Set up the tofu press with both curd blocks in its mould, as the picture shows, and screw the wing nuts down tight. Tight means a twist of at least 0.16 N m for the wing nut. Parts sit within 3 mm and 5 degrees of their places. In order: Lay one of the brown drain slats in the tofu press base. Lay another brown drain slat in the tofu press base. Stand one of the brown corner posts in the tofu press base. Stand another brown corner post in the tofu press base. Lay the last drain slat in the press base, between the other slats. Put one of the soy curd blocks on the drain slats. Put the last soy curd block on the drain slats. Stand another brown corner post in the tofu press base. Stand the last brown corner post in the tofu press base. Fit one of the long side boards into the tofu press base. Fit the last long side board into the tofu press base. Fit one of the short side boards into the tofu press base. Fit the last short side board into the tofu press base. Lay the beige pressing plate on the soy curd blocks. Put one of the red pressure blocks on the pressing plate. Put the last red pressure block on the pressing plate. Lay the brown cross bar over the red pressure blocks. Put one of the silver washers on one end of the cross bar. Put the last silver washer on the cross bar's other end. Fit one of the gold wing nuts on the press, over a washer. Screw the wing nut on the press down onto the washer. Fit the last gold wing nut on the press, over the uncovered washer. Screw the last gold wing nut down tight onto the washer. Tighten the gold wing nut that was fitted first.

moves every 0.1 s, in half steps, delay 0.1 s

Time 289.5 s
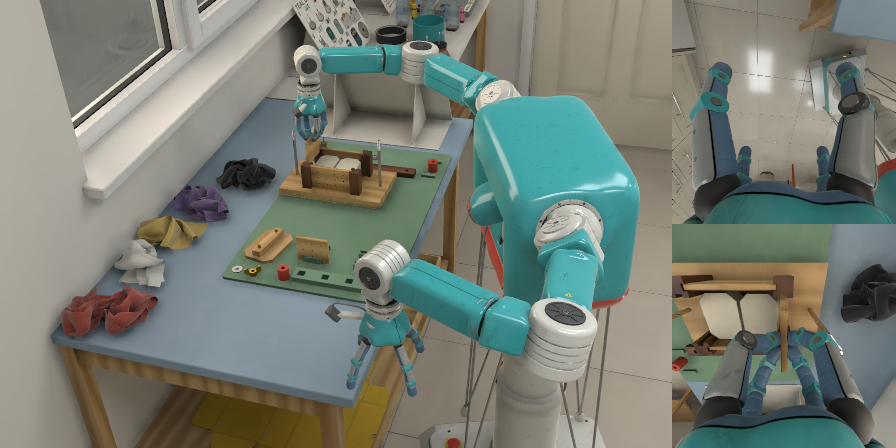C534 R467763741498600496458503591009t500489622i511500622m500511623r489500622e541715746 L505750507500600500446500584126t500573623i573500623m500427623r427500623e565701466

R503500497504502500500i482498489m497480487r521498486
R502500496504502500500i482498489m497480487r521498486
R501500498504500500500i482498489m497480487r521498486
R502500496503500499500i482498489m497480487r521498486
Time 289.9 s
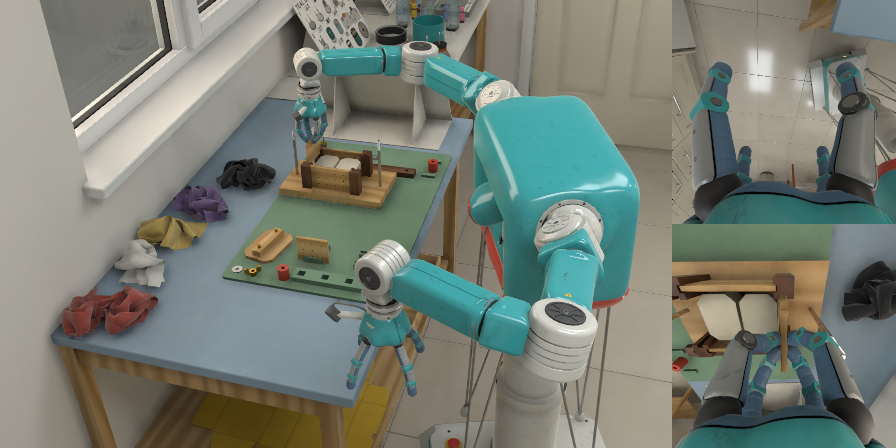C534 R467764741498600499459500591009t500489622i511500622m500511623r489500622e541716746 L505750507500600500446500584126t500573623i573500623m500427623r427500623e565701466

R502500496503500499500i482498489m497480487r521498486
R501500498503500499500i482498489m497480487r521498486
Ri482498489m497480487r521498486
Ri482498489m497480487r521498486
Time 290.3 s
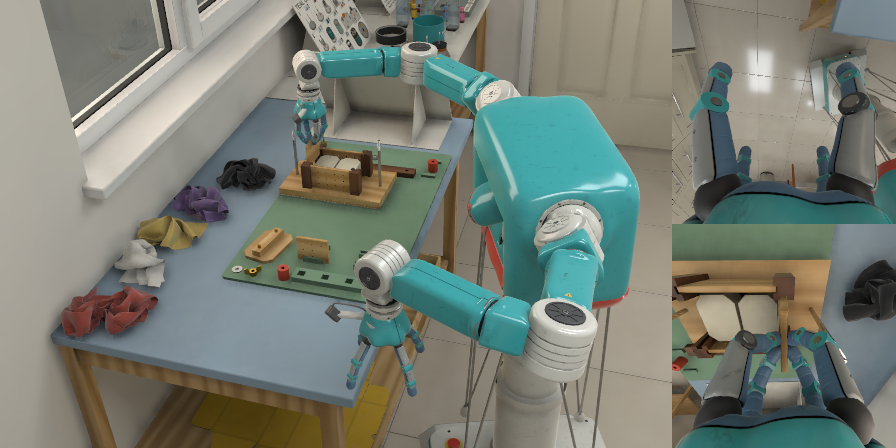C534 R467765741499600501459499591009t500489622i511500622m500511623r489500622e540716745 L505750507500600500446500584126t500573623i573500623m500427623r427500623e565701466

Ri482498489m497480487r521498486
Ri482498489m497480487r521498486
Ri482498489m497480487r521498486
Rt499513492i482498489m497480486r521498485
R502500501t499513492i482498489m497480486r521498485
R502504501t499513492i482498489m497480487r521498486
R500506500501500498500t499513492i482498489m497480487r521498486
R500508500t499513492i482498489m497480487r521498486
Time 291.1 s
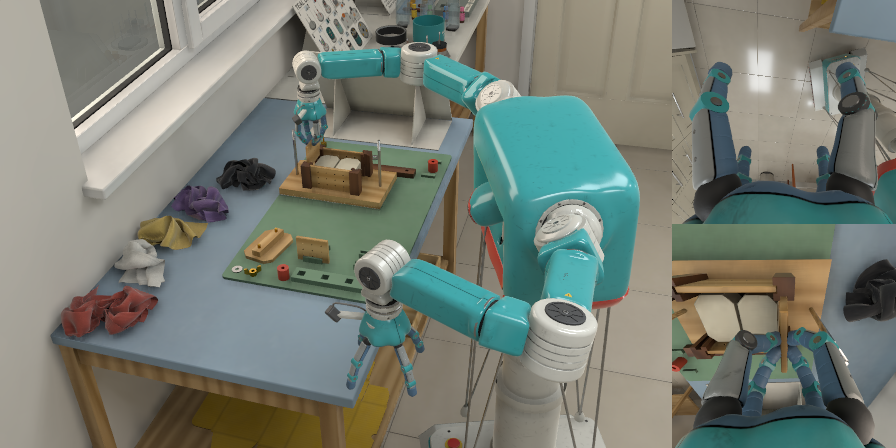C534 R467766741499600501459499591009t500489622i511500622m500511622r489500622e540717745 L505750507500600500446500584126t500573623i573500623m500427623r427500623e565701466

R500508500t499513492i482498489m497480487r521498486
R500508500502500501500t499513492i482498489m497480487r521498486
R500506500t499513492i482498489m497480487r521498486
R500506500t499513492i482498489m497480487r521498486
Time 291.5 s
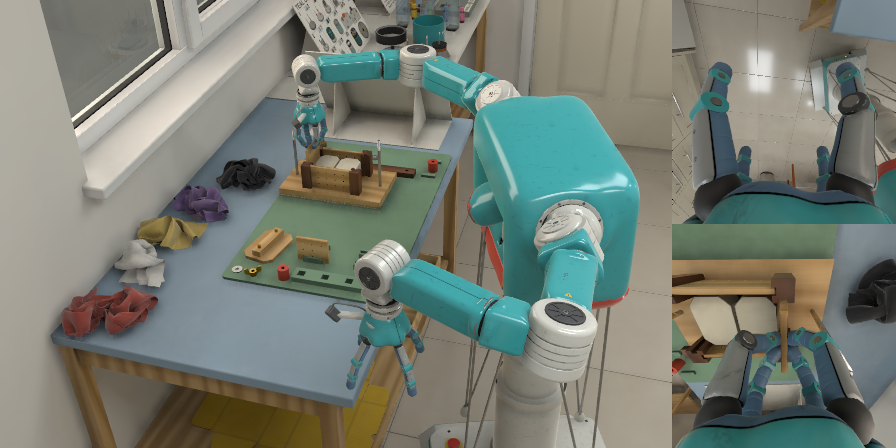C534 R467769741500600502459498591009t500489622i511500622m500511622r489500622e540718745 L505750507500600500446500584126t500573623i573500623m500427623r427500623e565701466

R502508501t499513492i482498489m497480487r521498486
R502506501t499513492i482498489m497480487r521498486
R502506501t499513492i482498489m497480487r521498486
R502506501t499513492i482498489m497480487r521498486
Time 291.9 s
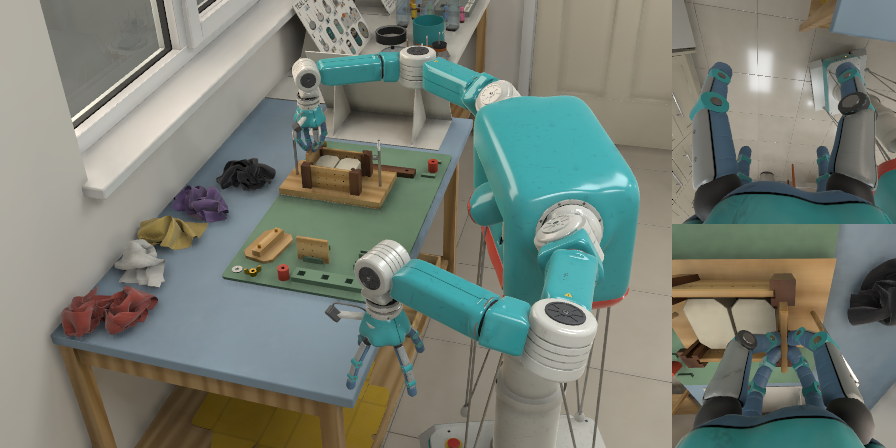C534 R467771741500600502459498591009t500489622i511500622m500511622r489500622e540719745 L505750507500600500446500584126t500573623i573500623m500427623r427500623e565701466

R500506500t499513492i482498489m497480487r521498486
R500506500t499513492i482498489m497480487r521498486
R500506500t499513492i482498489m497480487r521498486
R503506499t499513492i482498489m497480487r521498486
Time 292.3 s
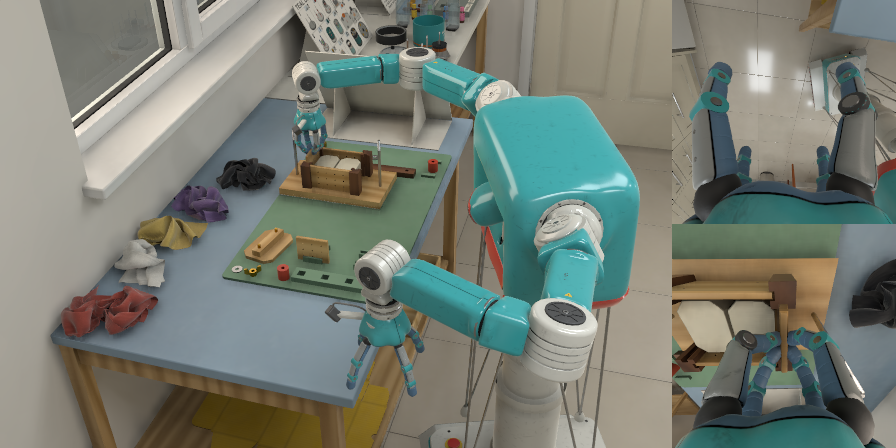C534 R467773741500600502459498591009t500489622i511500622m500511622r489500622e540720745 L505750507500600500446500584126t500573623i573500623m500427623r427500623e565701466

R503506499t499513492i482498489m497480487r521498486
R502506501t499513492i482498489m497480487r521498486
R502508501t499513492i482498489m497480487r521498486
R502508501t499513492i482498489m497480487r521498486
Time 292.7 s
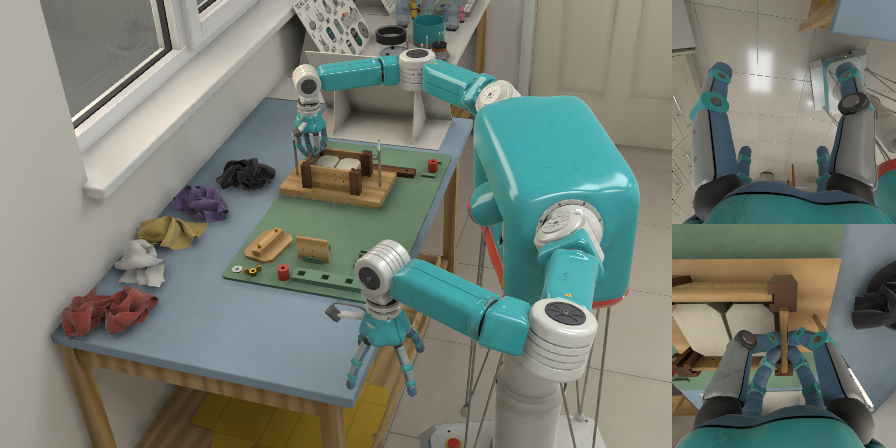C534 R467775741500600502459498591009t500489622i511500622m500511622r489500622e540721745 L505750507500600500446500584126t500573623i573500623m500427623r427500623e565701466

R500506500t499513492i482498489m497480487r521498486
R502502501t499513492i482498489m497480487r521498486
R502500501t499513492i482498489m497480487r521498486
R502500501t499513492i482498489m497480487r521498486
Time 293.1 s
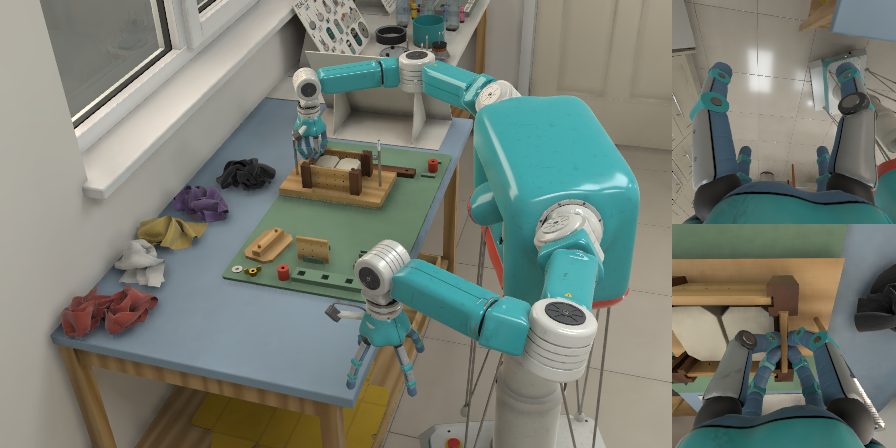C534 R467777741500600502459498591009t500489622i511500622m500511622r489500622e540721745 L505750507500600500446500584126t500573623i573500623m500427623r427500623e565701466

R500502500t499513492i482498489m497480487r521498486
R502500501t499513492i482498489m497480487r521498486
R503500499t499513492i482498489m497480487r521498486
Rt499513492i482498489m497480487r521498486
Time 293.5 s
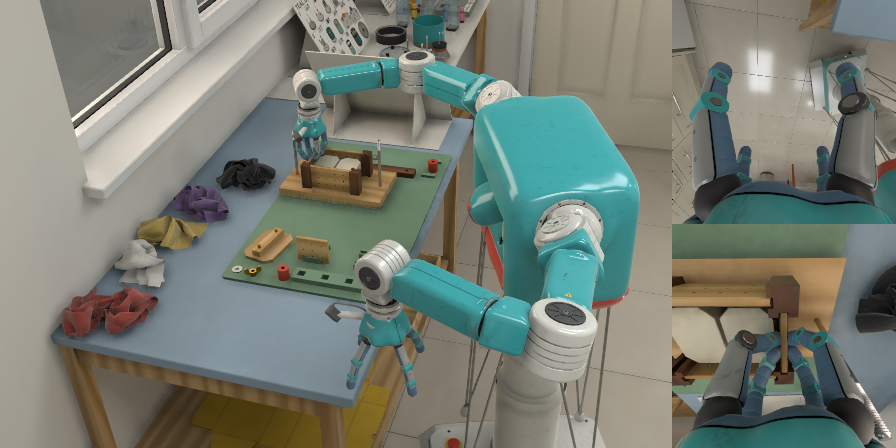C534 R467778741500600502459498591008t500489622i511500622m500511622r489500622e540722745 L505750507500600500446500584126t500573623i573500623m500427623r427500623e565701466

Rt499513492i482498489m497480487r521498486
R502498501t499513492i482498489m497480487r521498486
Rt499513492i482498489m497480487r521498486
Rt499513492i482498489m497480487r521498486
Rt499513492i482498489m497480487r521498486
Rt499510495i486498493m498484491r516498490
R503496499t500503498i495499498m499494497r506499497
Rt500499500i501500500m500501500r499500500
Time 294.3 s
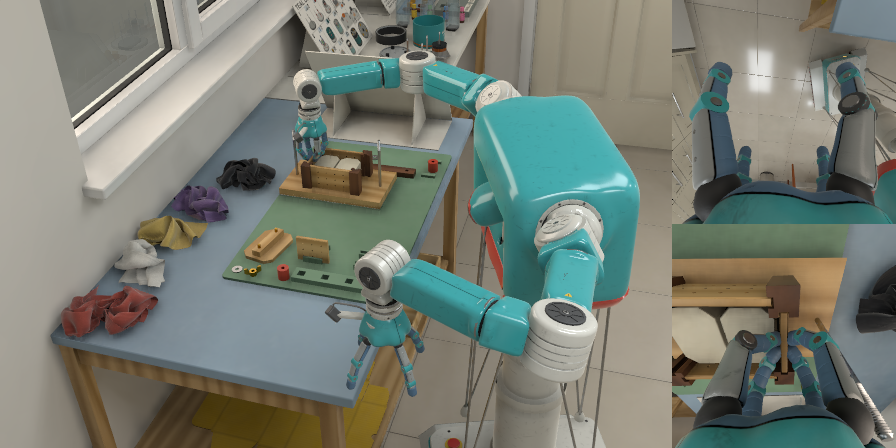C534 R467778741500600502459498591009t500489622i511500623m500511623r489500622e540722745 L505750507500600500446500584126t500573623i573500623m500427623r427500623e565701466

Rt500498500i502500500m500502500r498500500
Rt500497500i503500500m500503500r497500500
Rt500496500i504500500m500504500r496500500
Rt500490500i510500500m500510500r489500500
Ri510500500m500510500
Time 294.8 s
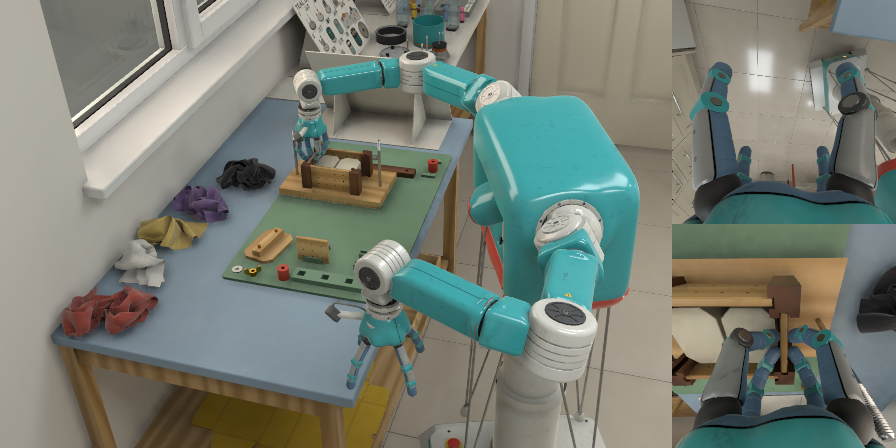C534 R467778741500600502459498591021t500483622i517500623m500517623r483500623e540722745 L505750507500600500446500584126t500573623i573500623m500427623r427500623e565701466

Ri507500500m500507500r493500500
Rt500498501
hold
R500494500
R502482501
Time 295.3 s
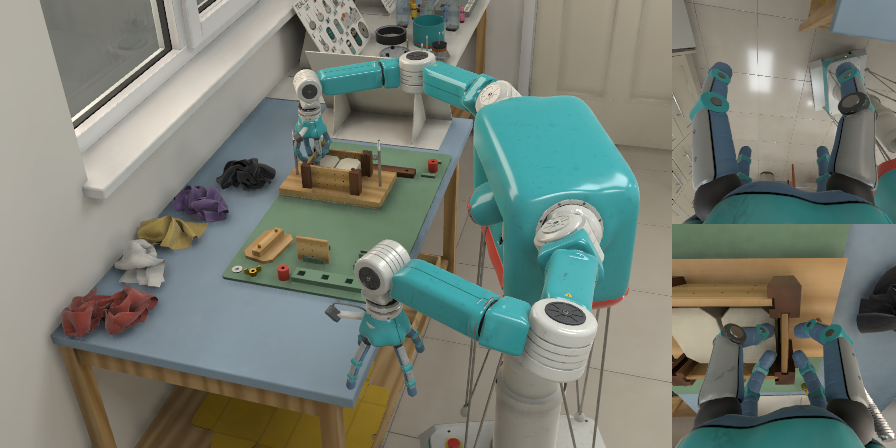C534 R467778741500600502459498591034t500476623i524500623m500524623r476500623e540722745 L505750507500600500446500584126t500573623i573500623m500427623r427500623e565701466

R503468499
R505456498
R508450491e505474504
R515464470
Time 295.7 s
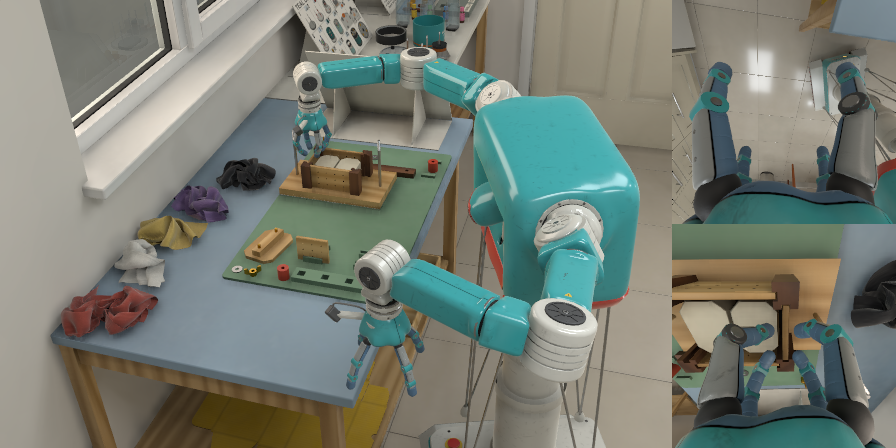C534 R468770740500600502459498591034t500477623i524500623m500524623r476500623e541718746 L505750507500600500446500584126t500573623i573500623m500427623r427500623e565701466

R522482444
R525494432
R520496430
R508496427
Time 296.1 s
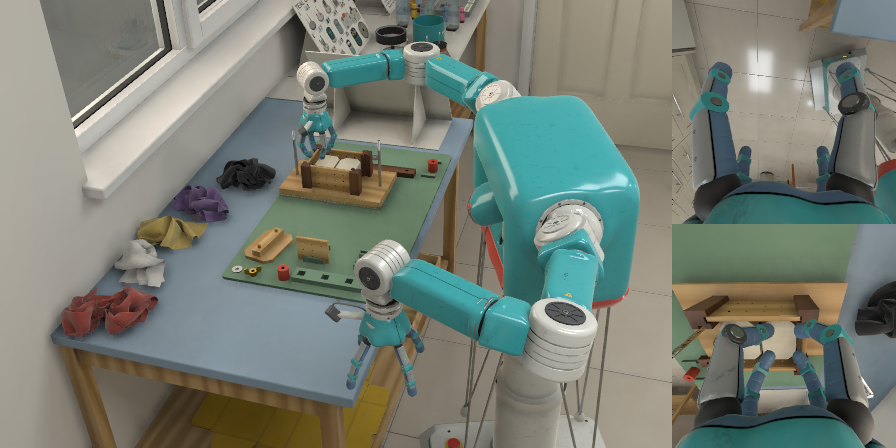C534 R472768726500600502459498591034t500477623i524500623m500524623r476500623e542717746 L505750507500600500446500584126t500573623i573500623m500427623r427500623e565701466

R499498423
R495498426498498499500
R495498430
R497498431
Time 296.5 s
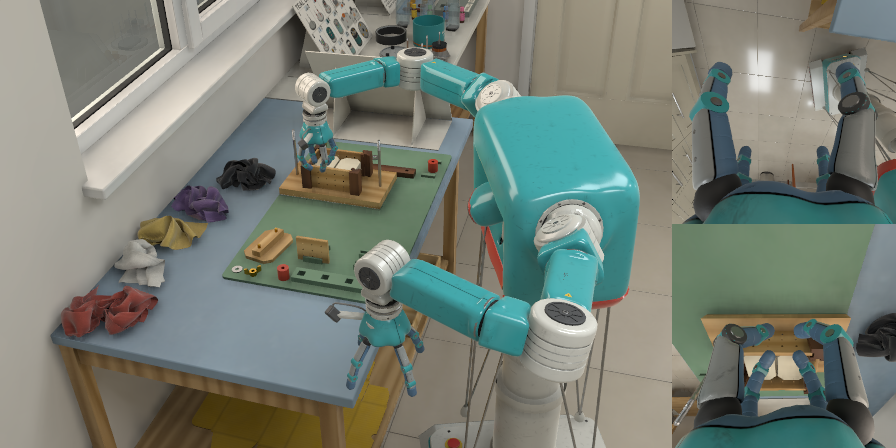C534 R472768710500600502458499591034t500477623i524500623m500524623r476500623e536719742 L505750507500600500446500584126t500573623i573500623m500427623r427500623e565701466

R499500428e471506476
R498500425
R498500425498498499500
R496500424
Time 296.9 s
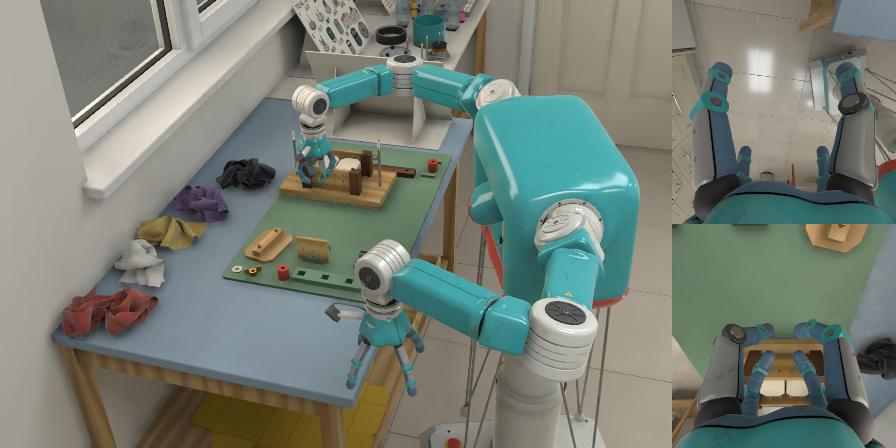C534 R471769694500600501457499590034t500477623i524500623m500524623r476500623e529721736 L505750507500600500446500584126t500573623i573500623m500427623r427500623e565701466

R495498426
R497496427
R496496429
R494496428
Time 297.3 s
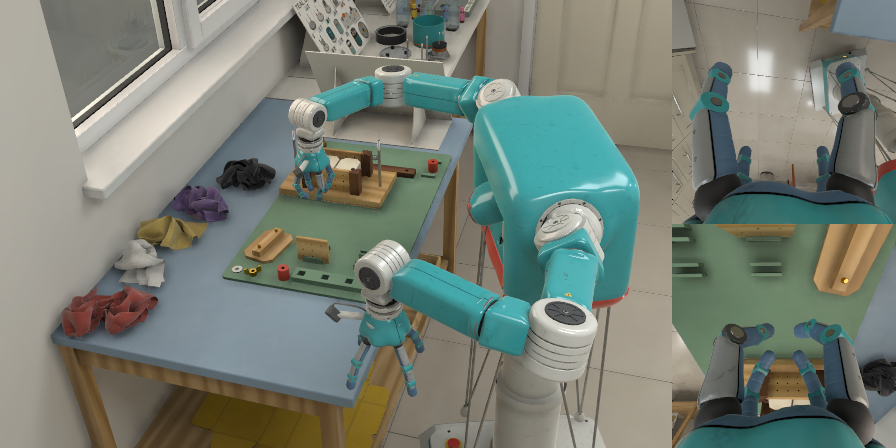C534 R470769678501600501457499590034t500477623i524500623m500524623r476500623e521724727 L505750507500600500446500584126t500573623i573500623m500427623r427500623e565701466

R493498427497498501500
R493498425
R493498427e469500447
R494498434
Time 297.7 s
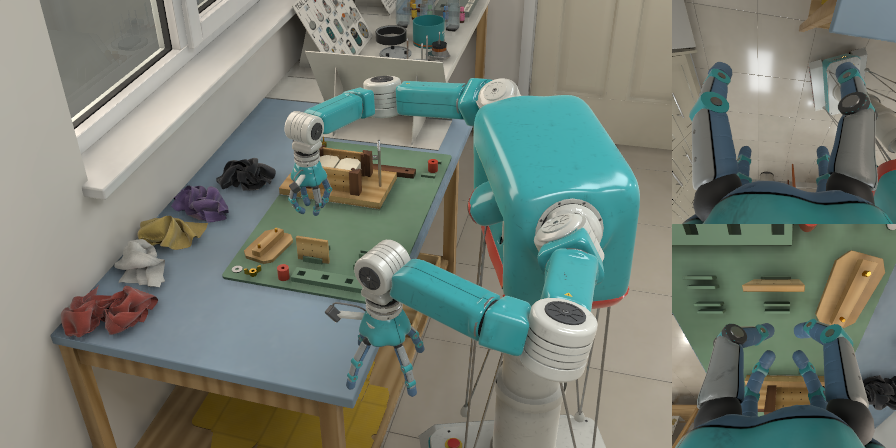C534 R468770661500600500456500590034t500477623i524500623m500524623r476500623e514725716 L505750507500600500446500584126t500573623i573500623m500427623r427500623e565701466

R496500444
R500508465
R501516483
R501520494
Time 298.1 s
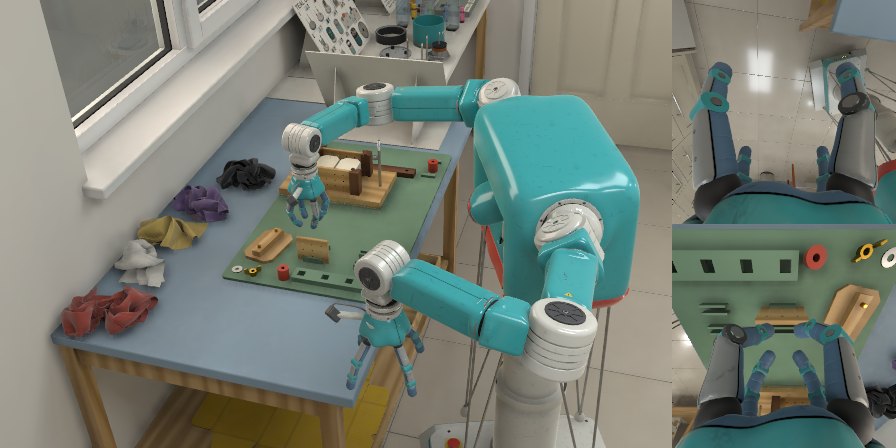C534 R467772653500600500456500590034t500477623i524500623m500524623r476500623e511727710 L505750507500600500446500584126t500573623i573500623m500427623r427500623e565701466

R501520498
R502518501
R504514502
R503508499
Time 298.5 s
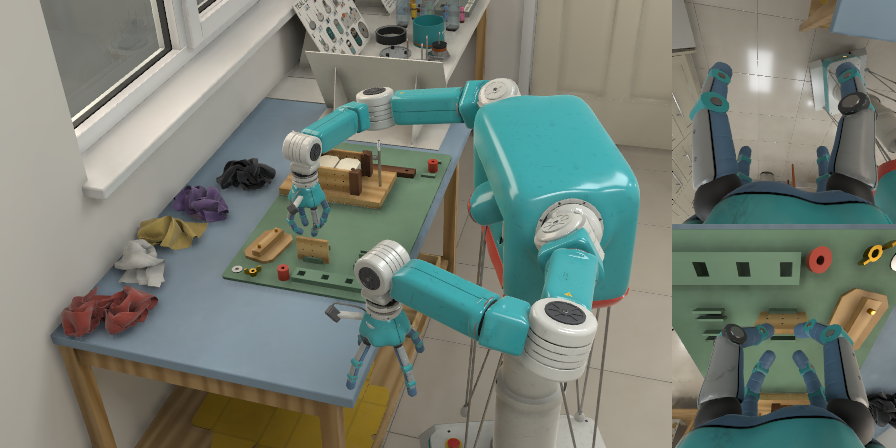C534 R467777653500600500456500590034t500477623i524500623m500524623r476500623e512729710 L505750507500600500446500584126t500573623i573500623m500427623r427500623e565701466

R503504499
R502504501
R502504501
R500502500
